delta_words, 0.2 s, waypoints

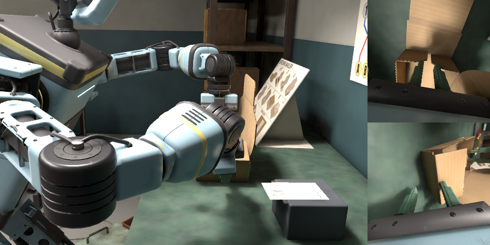R 103 328 811, 14 70 70, -2 -71 71, 52. L 111 321 1075, 0 99 -10, 100 0 -4, 23. Base. Camera 1253, 0 26 97, 100 -1 0

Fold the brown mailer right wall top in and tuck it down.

R up 4 away 24 tipnear 3 cw 1 tipright 3 close 1 L left 1 down 17 away 1 tipleft 1 open 4 B500500500
